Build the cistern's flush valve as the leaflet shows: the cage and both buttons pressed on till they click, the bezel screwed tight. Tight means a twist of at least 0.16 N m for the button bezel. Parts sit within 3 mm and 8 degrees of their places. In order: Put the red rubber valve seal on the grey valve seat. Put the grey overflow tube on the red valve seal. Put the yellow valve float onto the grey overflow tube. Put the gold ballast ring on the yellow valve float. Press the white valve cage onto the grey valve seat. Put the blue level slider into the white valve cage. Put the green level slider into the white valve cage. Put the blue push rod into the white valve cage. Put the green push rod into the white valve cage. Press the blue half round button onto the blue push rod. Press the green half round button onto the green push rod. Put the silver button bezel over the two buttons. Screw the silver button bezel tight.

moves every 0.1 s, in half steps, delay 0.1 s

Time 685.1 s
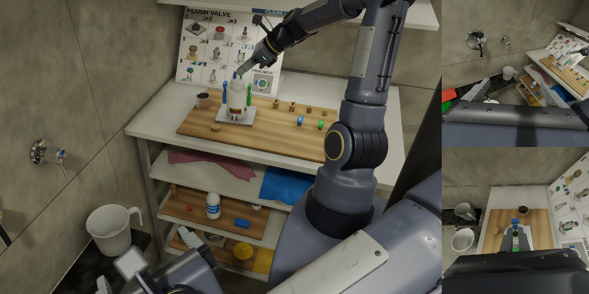C539 R513633507432571516523500597011e585550439 L473604319458544579583484553110e563547301

R502510499
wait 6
R502498499500500500515
hold
hold
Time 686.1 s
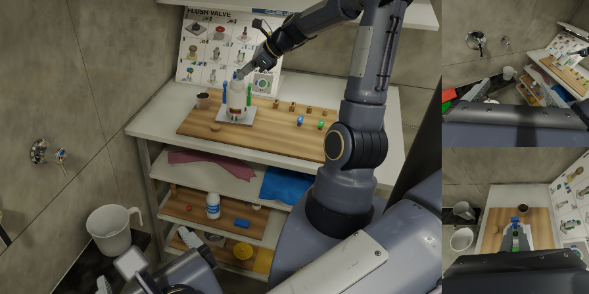C539 R513634507432571516523500597011e585550440 L473604319458544579583484553110e563547301

hold
hold
hold
R505484496
